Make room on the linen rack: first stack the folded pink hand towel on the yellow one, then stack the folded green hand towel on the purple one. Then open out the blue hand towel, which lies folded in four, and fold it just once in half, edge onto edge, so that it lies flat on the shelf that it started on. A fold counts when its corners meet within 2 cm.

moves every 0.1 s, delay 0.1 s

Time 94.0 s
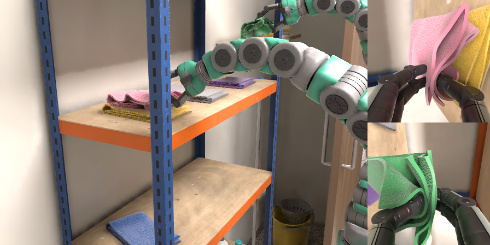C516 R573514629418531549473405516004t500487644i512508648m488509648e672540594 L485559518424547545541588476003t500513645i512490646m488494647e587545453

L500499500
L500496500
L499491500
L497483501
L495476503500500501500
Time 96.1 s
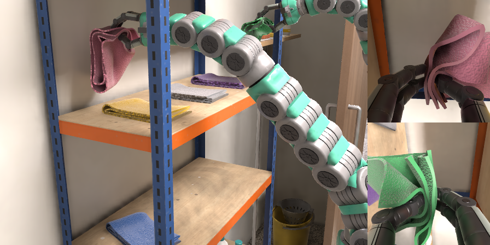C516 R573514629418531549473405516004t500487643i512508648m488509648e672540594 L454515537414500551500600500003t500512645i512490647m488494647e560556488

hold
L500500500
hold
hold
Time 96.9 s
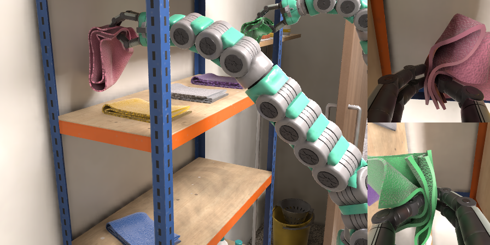C516 R573514629418531549473405516004t500487643i512508648m488509648e672540594 L453514537414498551499600501003t500512644i512490647m488494647e559556488

L500500500
hold
hold
hold
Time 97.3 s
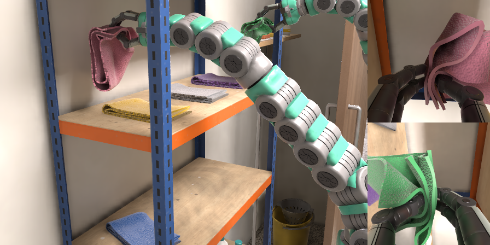C516 R573514629418531549473405516004t500487643i512508648m488509648e672540594 L453514537414498551499600501003t500512644i512489647m488494647e559557488

hold
hold
hold
hold
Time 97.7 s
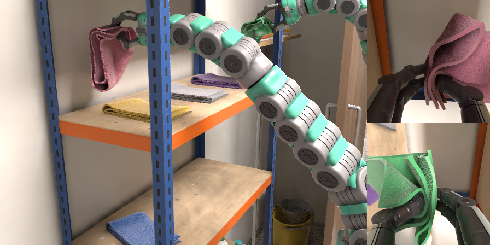C516 R573514629418531549473405516004t500487643i512508648m488509648e672540594 L453514537414498551499600501003t500512644i512489647m488494647e559557488

hold
hold
hold
hold
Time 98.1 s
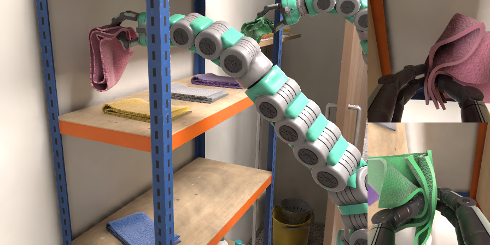C516 R573514629418531549473405516004t500487643i512508648m488509648e672540594 L453514537414498551499600501003t500512644i512489647m488494647e559557488

hold
hold
hold
hold
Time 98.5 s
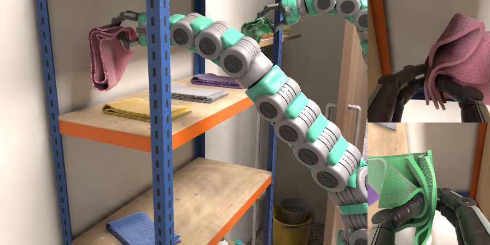C516 R573514629418531549473405516004t500487643i512508648m488509648e672540594 L453514537414498551499600501003t500512644i512489647m488494647e559557488

hold
hold
hold
hold
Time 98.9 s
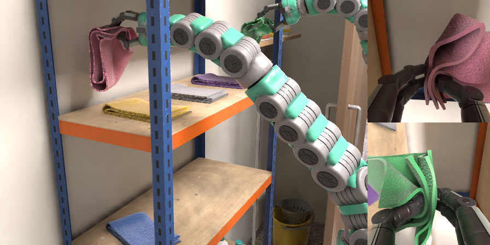C516 R573514629418531549473405516004t500487643i512508648m488509648e672540594 L453514537414498551499600501003t500512644i512489647m488494647e559557488

hold
hold
L500502502501503501500
L500503503501506501500
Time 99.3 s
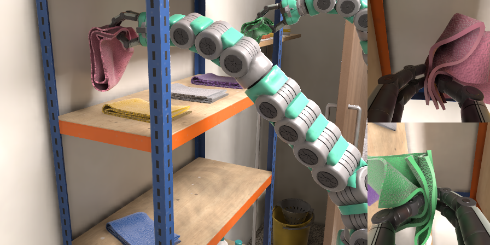C516 R573514629418531549473405516004t500487643i512508648m488509648e672540594 L453514537414498551499600501003t500512644i512489647m488494647e559557488

L499505504501509501500
L499506505502513502500
L499508506502514502500
L499509506501513502500
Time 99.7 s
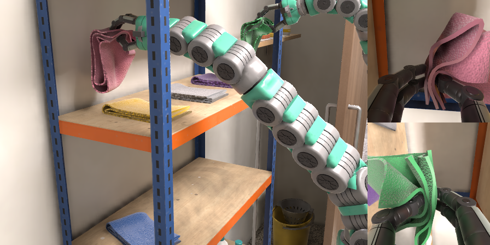C516 R573514629418531549473405516004t500487643i512508648m488509648e672540594 L453517539422496562497600503003t500512644i512489647m488494647e555559483

L500512506499511500500
L501514502498507498500
L503518500495504495500
L507521498493502493500
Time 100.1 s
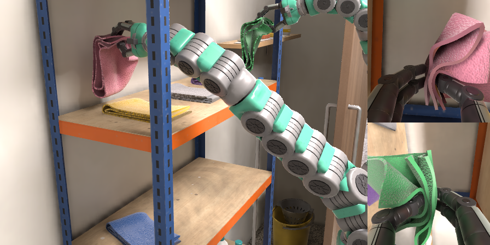C516 R573514629418531549473405516004t500487643i512508648m488509648e672540594 L453522542432497573498600502003t500512644i512489647m488494647e549564482

L511521494491499492500
L515520491490497490500
L516521490489496489500
L517518488489496489500
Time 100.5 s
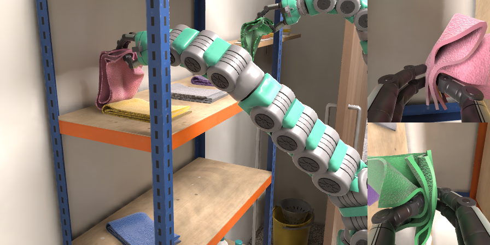C516 R573514629418531549473405516004t500487643i512508648m488509648e672540594 L457532540432514572510599490003t500512645i512490647m488494647e555558476

L516520488489496488500
L518519488489495488500
L519518486490494489500
L521518485490494488500
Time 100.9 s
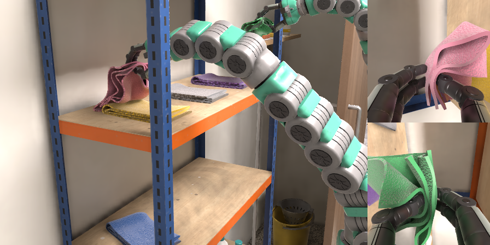C516 R573514629418531549473405516004t500487643i512508648m488509648e672540594 L465541535431536563526593476003t500512645i512490646m488494647e562552473

L521519484490493488500
L522519484491493488500
L521519482492493488500
L520518483492493488500
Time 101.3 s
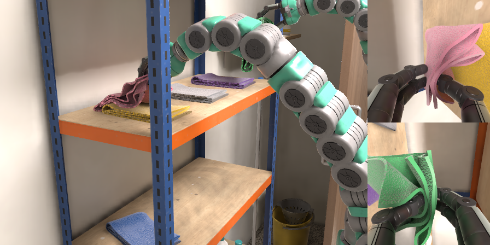C516 R573514629418531549473405516004t500487643i512508648m488509648e672540594 L474550527432554550544584468002t500512645i512491646m488494647e571546472

L517517484492494488500
L515515487493496489500
L510512491494498491500
L507508494496499493500
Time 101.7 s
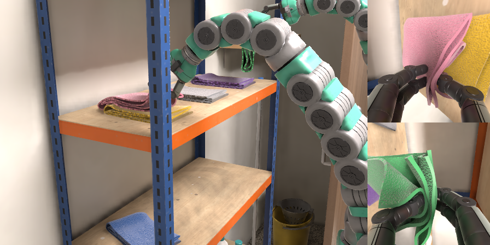C516 R573514629418531549473405516004t500487643i512508648m488509648e672540594 L482557520438569538559572464002t500512645i512491646m488495647e574544473

hold
L500502500
L499501501499500499500
L500500500
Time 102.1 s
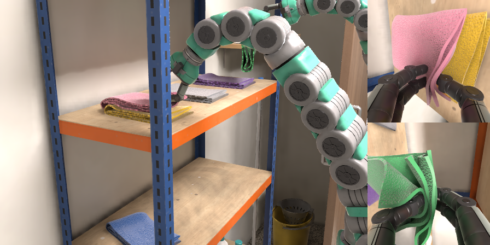C516 R573514629418531549473405516004t500487643i512508648m488509648e672540594 L484560519442574535563567462002t500513645i512491646m488495647e573544475

hold
hold
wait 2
L500499499
hold
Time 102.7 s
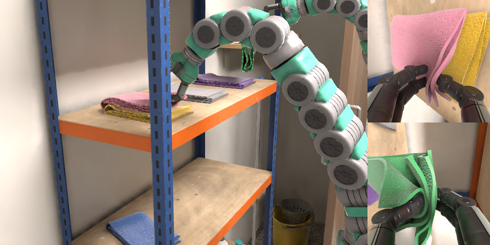C516 R573514629418531549473405516004t500487643i512508648m488509648e672540594 L484560519443574534564567462002t500513645i512491646m488495647e572545476

hold
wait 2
L499498502501500501500t500472483i500520489m500522487
L498496504501500502500t500488493i500506496m500506495
L500496506501499503500t500507499i500489500m500487499
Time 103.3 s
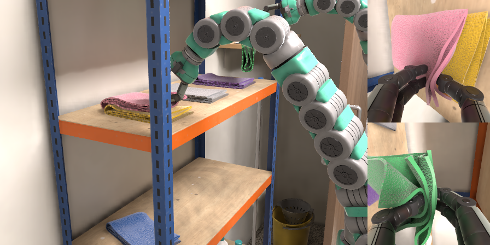C516 R573514629418531549473405516004t500487643i512508648m488509648e672540594 L484559519442574535563567462002t500513645i512491646m488495647e572545476

L503497509502499503500t500514501i500484501m500480500
L506499511503500503500t500516501i500483501m500480500
L505501512503501504500t500511501i500489501m500487500
L504501512502500504500t500503500i500496500m500496500
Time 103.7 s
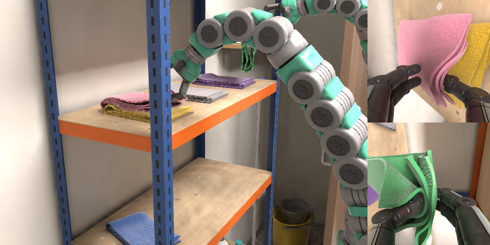C516 R573514629418531549473405516004t500487643i512508648m488509648e672540594 L485558523439570536561571465030t500524645i512477646m488477646e576543475

L503502511502500504500
L501504509502500503500i500501500
L499505508502501502500m500501500
L496505505
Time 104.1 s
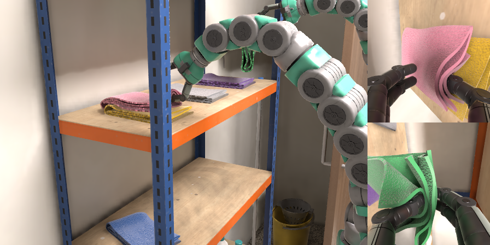C516 R573514629418531549473405516004t500487643i512508648m488509648e672540594 L486559527435565538556576467037t500528645i512473646m488473646e580542473

L494504503
L492502499
L492501495
L491500490
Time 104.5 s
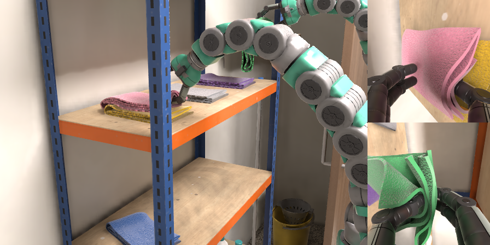C516 R573514629418531549473405516004t500487643i512508648m488509648e672540594 L484560528435565539555576467037t500528645i512474646m488474646e579543473

L491500486
L491500483
L492500482
L494500482
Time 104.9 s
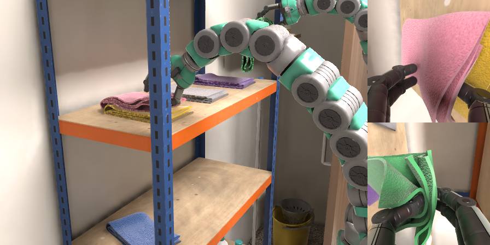C516 R573514629418531549473405516004t500487643i512508648m488509648e672540594 L480560523435565539555576467037t500528645i512474646m488474646e576544470

L495500481
L497501480
L499501479
L502499479
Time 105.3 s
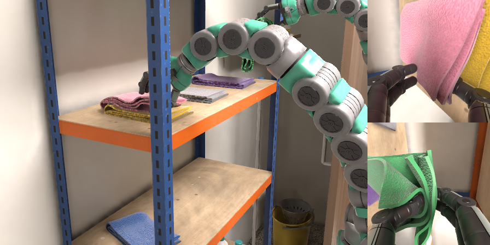C516 R573514629418531549473405516004t500487643i512508648m488509648e672540594 L477561513434564539555576467037t500528645i512474646m488474646e575544463

L506498479499499499500
L511497479498499497500
L515495479497500496500
L520493482497500496500
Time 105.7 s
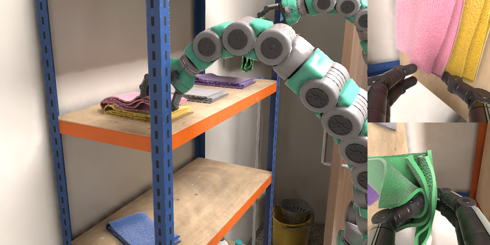C516 R573514629418531549473405516004t500487643i512508648m488509648e672540594 L480560505435566538557575466036t500527645i512474646m488474646e578543459

L525491485498500496500
L527491491498500496500
L526491496498500497500
L516496499
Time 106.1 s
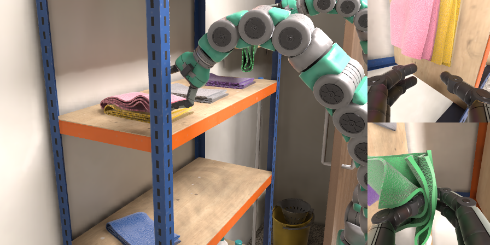C516 R573514629418531549473405516004t500487643i512508648m488509648e672540594 L491556498439570536560571464036t500527645i512474646m488474646e584540455

L505499499
L500500500
hold
hold
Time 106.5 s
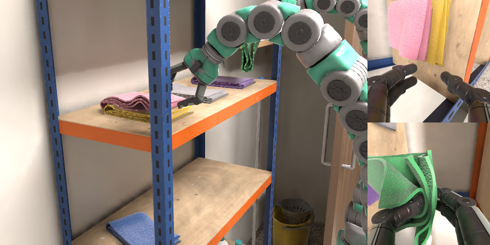C516 R573514629418531549473405516004t500487643i512508648m488509648e672540594 L495555498440572535562570464036t500527645i512474646m488474646e587539455

hold
hold
L500500501
hold
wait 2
